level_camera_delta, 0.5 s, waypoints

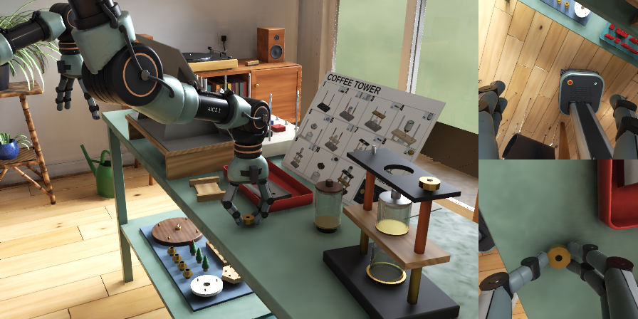R 17 503 966, 0 100 -1, 95 0 32, 21, tips 0 -20 145, 12 19 146, -12 17 146. L -427 332 1254, 0 100 0, 77 0 -64, 126, tips 0 75 145, 12 -74 147, -12 -74 147. Base. Camera 525, 0 36 93, 100 0 0

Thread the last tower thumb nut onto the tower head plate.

R509468493500459500485t500514495i500489496m500491497 L500500500 B500500500
